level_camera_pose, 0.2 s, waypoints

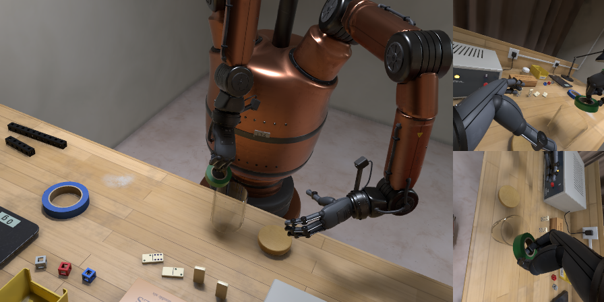R 45 639 800, -29 91 29, 24 36 -90, 1, tips 13 30 104, 13 50 105, 6 38 53, -9 36 47. L 229 646 677, -80 37 46, 50 -1 87, 81, tips 12 23 96, 18 -101 97, 3 -102 98, -11 -102 95. Camera 1562, 7 60 80, 99 -11 0
R511660450471591529524536410001t500500500i500500500m500500500r500500500 L557661419420537546550499587081t500500500i500500500m500500500r500500500

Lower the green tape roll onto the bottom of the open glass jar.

R518660447471591530524537410000t502509497i502490497 L559664419418533547550500587081t500500499
